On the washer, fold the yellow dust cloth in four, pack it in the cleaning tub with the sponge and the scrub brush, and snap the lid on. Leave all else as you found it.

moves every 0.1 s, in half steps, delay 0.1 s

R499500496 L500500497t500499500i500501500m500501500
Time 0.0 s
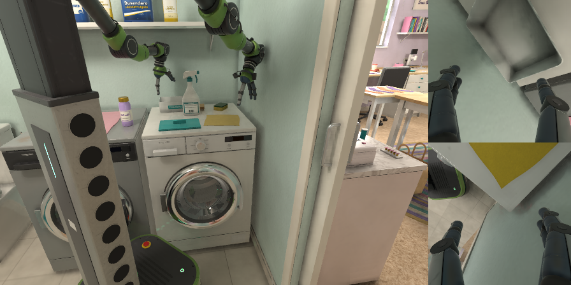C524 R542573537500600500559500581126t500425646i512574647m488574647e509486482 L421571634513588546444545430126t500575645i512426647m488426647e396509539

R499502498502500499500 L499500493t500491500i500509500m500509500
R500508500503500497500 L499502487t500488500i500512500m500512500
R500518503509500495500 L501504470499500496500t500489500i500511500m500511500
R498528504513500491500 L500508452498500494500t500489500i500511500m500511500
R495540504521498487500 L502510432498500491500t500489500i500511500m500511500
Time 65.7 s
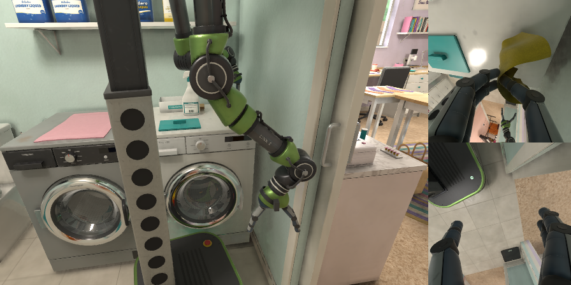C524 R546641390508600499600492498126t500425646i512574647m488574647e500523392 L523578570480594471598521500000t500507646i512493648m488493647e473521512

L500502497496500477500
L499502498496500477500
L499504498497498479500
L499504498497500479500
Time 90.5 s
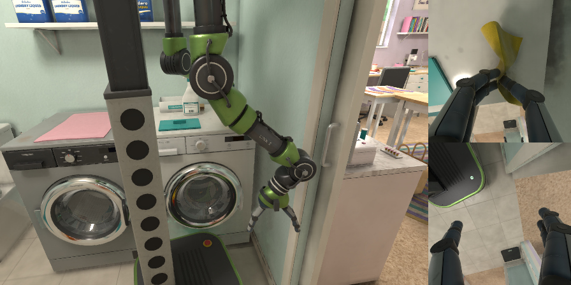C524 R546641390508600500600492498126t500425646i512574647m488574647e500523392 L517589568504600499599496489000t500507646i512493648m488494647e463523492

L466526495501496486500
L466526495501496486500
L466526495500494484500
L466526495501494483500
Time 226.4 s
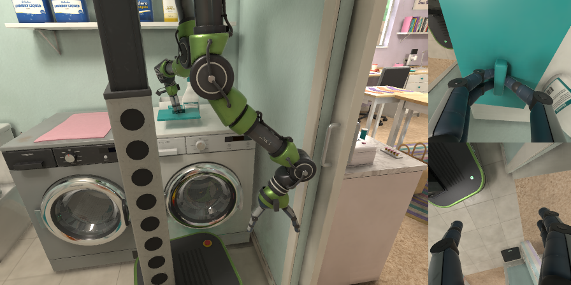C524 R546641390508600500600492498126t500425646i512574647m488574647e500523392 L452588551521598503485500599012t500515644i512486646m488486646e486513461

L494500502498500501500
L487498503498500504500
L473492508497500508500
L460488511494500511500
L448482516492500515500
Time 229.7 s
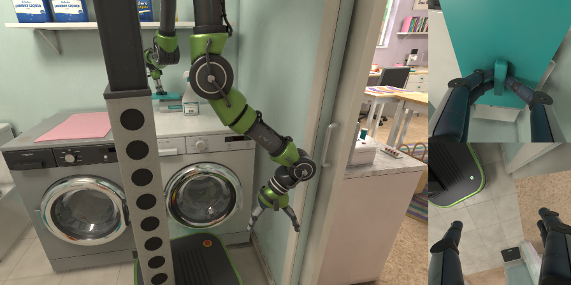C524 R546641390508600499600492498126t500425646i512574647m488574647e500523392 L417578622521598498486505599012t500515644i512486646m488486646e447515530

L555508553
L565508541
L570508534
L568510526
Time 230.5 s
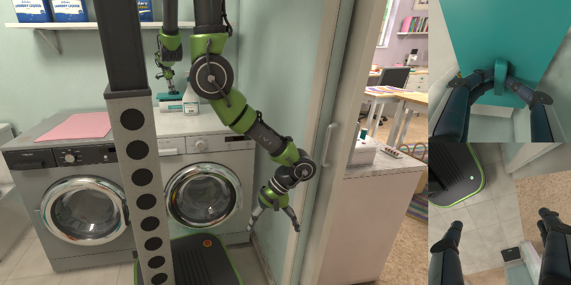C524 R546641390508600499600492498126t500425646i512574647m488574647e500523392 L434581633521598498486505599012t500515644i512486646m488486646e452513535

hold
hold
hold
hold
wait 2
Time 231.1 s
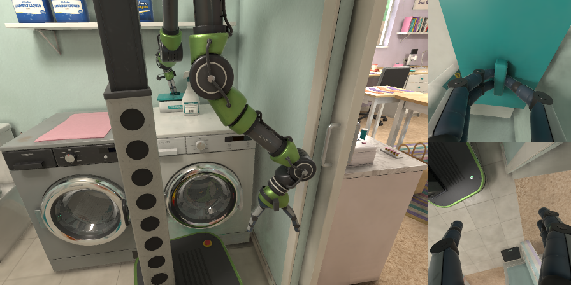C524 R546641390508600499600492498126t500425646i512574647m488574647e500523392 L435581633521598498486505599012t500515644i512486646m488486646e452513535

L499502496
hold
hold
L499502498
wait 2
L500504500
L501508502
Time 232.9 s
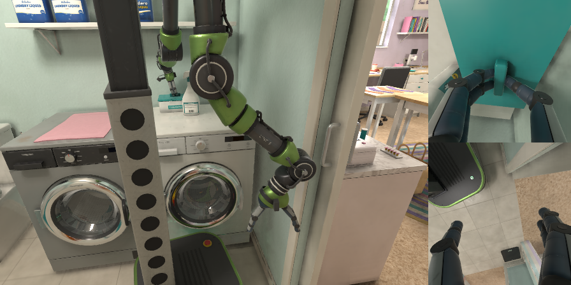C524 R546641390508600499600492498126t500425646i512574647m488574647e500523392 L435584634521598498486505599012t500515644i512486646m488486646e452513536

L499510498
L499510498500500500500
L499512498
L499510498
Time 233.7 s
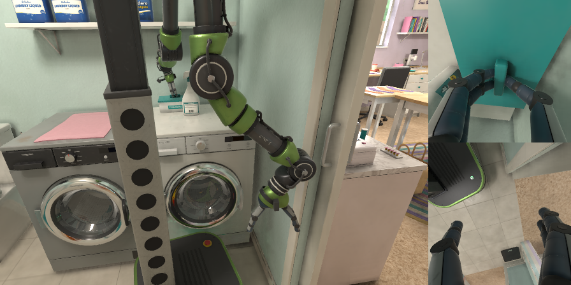C524 R546641390508600499600492498126t500425646i512574647m488574647e500523392 L435586634521598499485505599012t500515644i512486646m488486646e451513537

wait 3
L499502498
hold
hold
L499506498
L499508498
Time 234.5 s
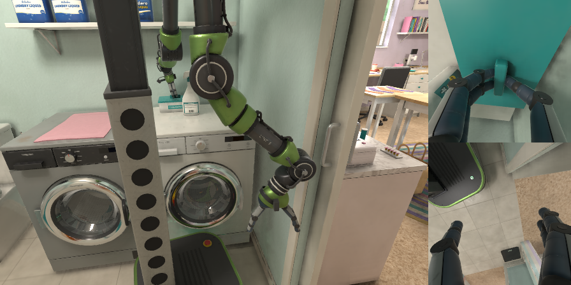C524 R546641390508600499600492498126t500425646i512574647m488574647e500523392 L435586634521598499485504599012t500515644i512486646m488486646e452513537

L499510498
L500514497
L500516497
L500518497
L500522497
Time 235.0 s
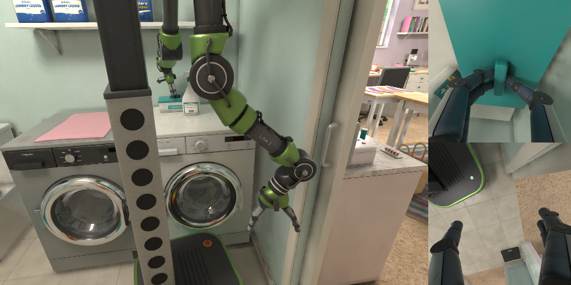C524 R546641390508600500600492498126t500425646i512574647m488574647e500523392 L435586634521598499485504599012t500515644i512486646m488486646e451512537

L500524497
hold
hold
Lt500477489i500518493m500519492
hold
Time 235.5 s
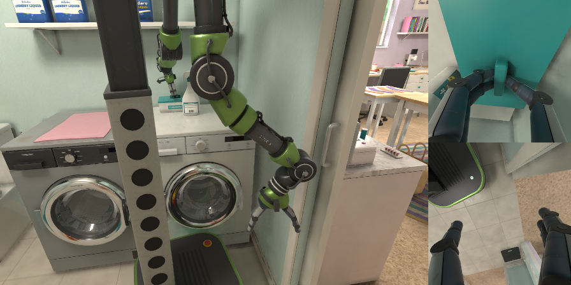C524 R546641390508600500600492498126t500425646i512574647m488574647e500523392 L435587634521598499485504599012t500514644i512486645m488486646e451512537

hold
L500526497
L500528497
L500530497
L500530497
hold
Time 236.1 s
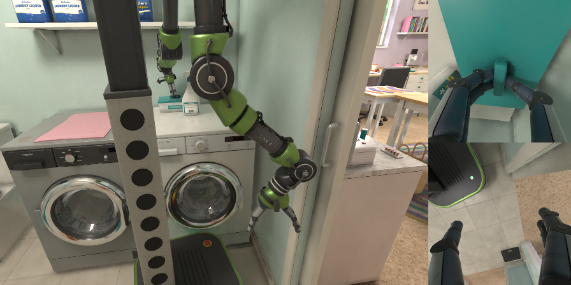C524 R546641390507600500600493498126t500425646i512574647m488574647e500523392 L435587634521598499485504599012t500514644i512485645m488486646e451512538

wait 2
L499524496
L499518496
L499512496
L500506494
L500500494
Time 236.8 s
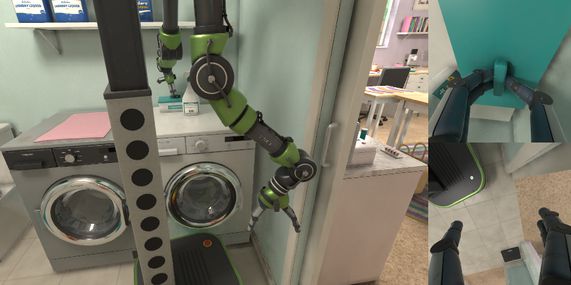C524 R546641390508600500600492498126t500425646i512574647m488574647e500523392 L435587634521598499485504599012t500514644i512485646m488486646e451512537

L500498494
L500494497
hold
L500492500
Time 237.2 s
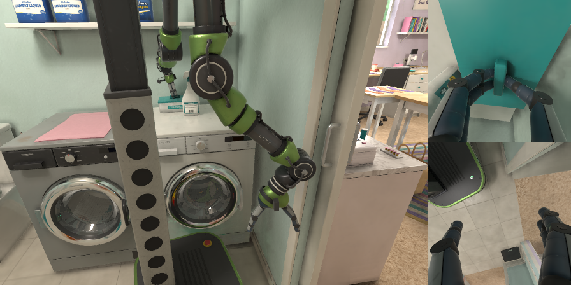C524 R546641390508600499600492498126t500425646i512574647m488574647e500523392 L435586633521598498485505599012t500514644i512485646m488485646e451513536

L500494500
hold
hold
hold
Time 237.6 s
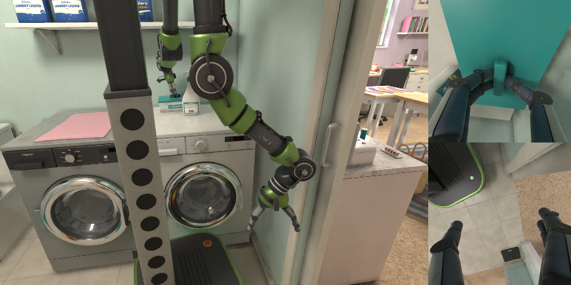C524 R546641390508600499600492498126t500425646i512574647m488574647e500523392 L435585634521598499485505599012t500514644i512485646m488485646e452513536

L499502498
L499506498
L499508498
L499510498i500520491
L502508499
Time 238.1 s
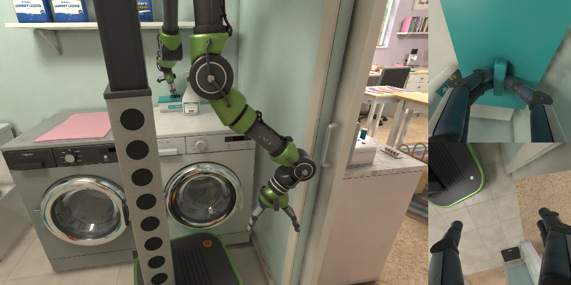C524 R546641390508600499600492498126t500425646i512574647m488574647e500523392 L435586634521598499485505599012t500514644i512485646m488485646e452513537

L502508499
hold
hold
hold
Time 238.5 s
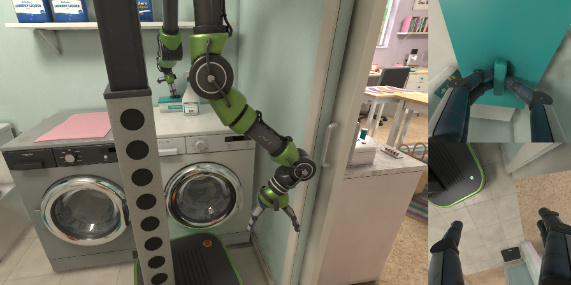C524 R546641390508600499600492498126t500425646i512574647m488574647e500523392 L435586634521598499485505599015t500516644i512484646m488484646e452513537

Lt500483492i500515494m500515494
Lt500494498i500505498m500505498
Lt500501500i500499500m500499500
Lt500502500i500498500m500498500
Lt500503500i500497500m500497500
Lt500504500i500496500m500496500
Lt500514501i500487500m500487500
Lt500515501i500485500m500485500
Li500488500
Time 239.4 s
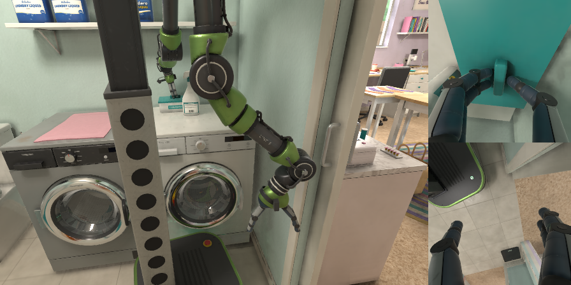C524 R546641390508600499600492498126t500425646i512574647m488574647e500523392 L435587634521598499485504599037t500528645i512473646m488473647e452513537

hold
Lt500503500
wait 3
L499494498
L497484497
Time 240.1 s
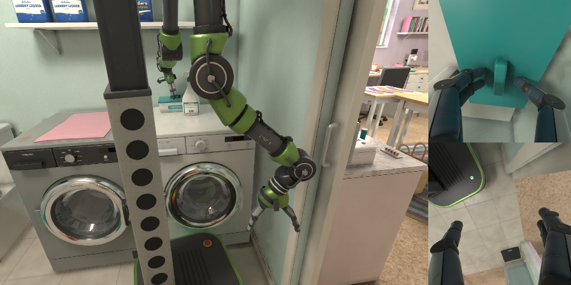C524 R546641390508600499600492498126t500425646i512574647m488574647e500523392 L435587634521598499485505599050t500534645i512467646m488467646e452513537

L493466492
L490450485501502502500
L481446463501504504500
L476452439502508509500
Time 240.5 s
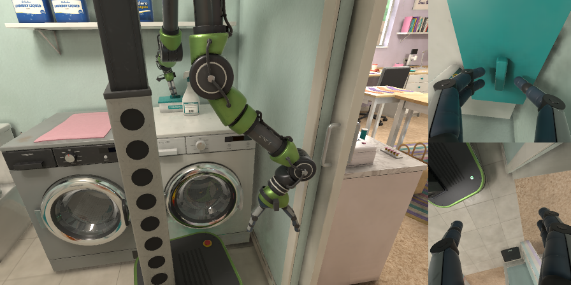C524 R546641390508600499600492498126t500425646i512574647m488574647e500523392 L434581633521598499486504599050t500534645i512467646m488467646e452514534

L472464416502508511500
L474476403503510513500
L476482396503510513500
L482484394503508513500
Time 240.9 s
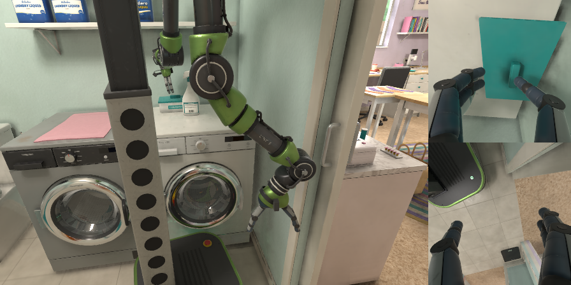C524 R546641390508600499600492498126t500425646i512574647m488574647e500523392 L430574618514599500491501600050t500534645i512467646m488467646e455519520

L490480394501508513500
L499478395499508511500
L507474396498508510500
L513474396498506510500
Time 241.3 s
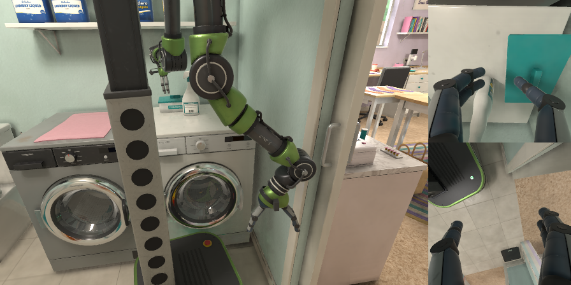C524 R546641390508600499600492498126t500425646i512574647m488574647e500523392 L428571604508600501494500600050t500534645i512467646m488467646e460522506

L516472396499506508500
L517472398499506508500
L518472396499506508500
L521474397498506507500
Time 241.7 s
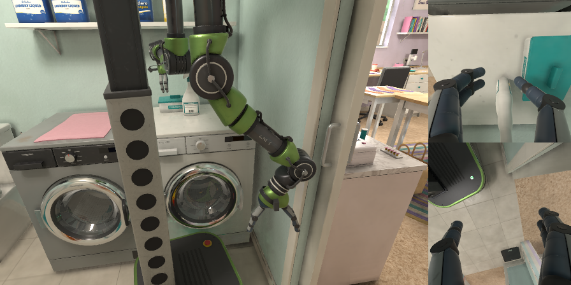C524 R546641390508600499600492498126t500425646i512574647m488574647e500523392 L431566588503600501498499600050t500534645i512467646m488467646e467523492

L525478398498506507500
L531484399498506504500
L534488399
L538492401500504500500
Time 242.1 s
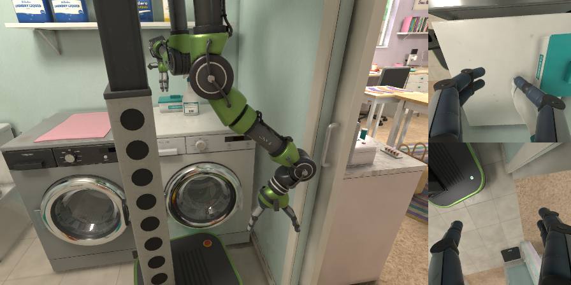C524 R546641390508600499600492498126t500425646i512574647m488574647e500523392 L435562572500600500501500600050t500534645i512467646m488467646e474520477

L536494407500504500500
L533496416
L526498435
L517500453499502498500
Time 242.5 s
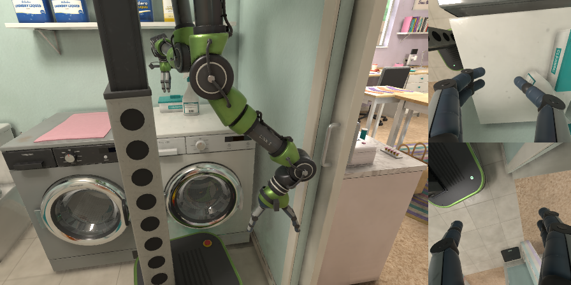C524 R546641390508600500600492498126t500425646i512574647m488574647e500523392 L440561558500600501503499600050t500534645i512467646m488467646e482516465

hold
hold
hold
hold
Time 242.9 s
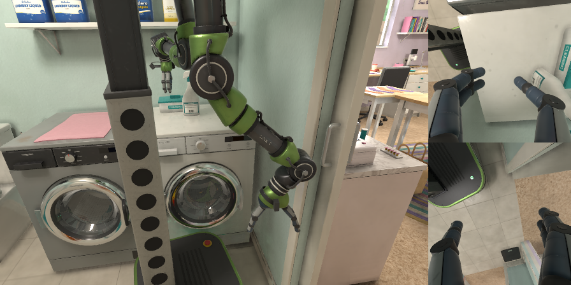C524 R546641390508600500600492498126t500425646i512574647m488574647e500523392 L442560554500600500503500600050t500534645i512467646m488467646e484514462

hold
hold
L500506500
hold
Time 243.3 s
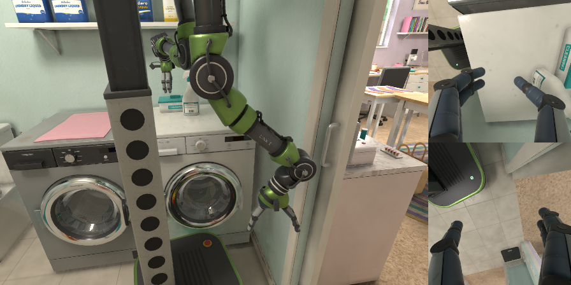C524 R546641390508600500600492498126t500425646i512574647m488574647e500523392 L442560554500600500503500600050t500534645i512467646m488467646e484514463

hold
hold
hold
hold
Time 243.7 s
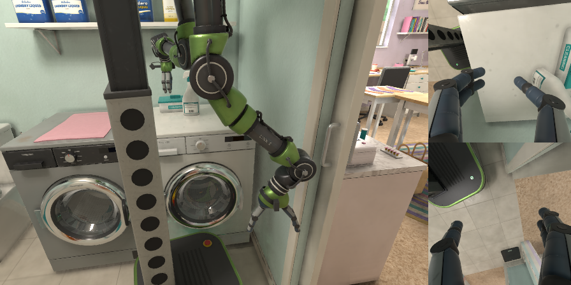C524 R546641390508600500600492498126t500425646i512574647m488574647e500523392 L442560554500600500503500600050t500534645i512467646m488467646e484514462

done
